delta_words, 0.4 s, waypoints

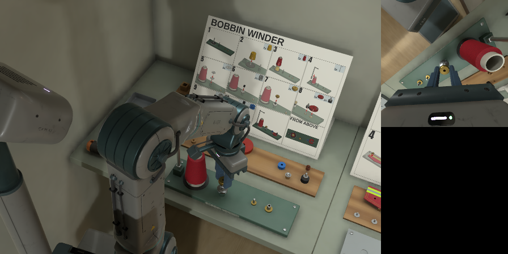R 90 967 759, 0 100 0, -52 0 85, 24. Base. Camera 1046, 1 72 70, 100 -1 0

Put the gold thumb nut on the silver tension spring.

R down 2 cw 23 close 14 B500500500
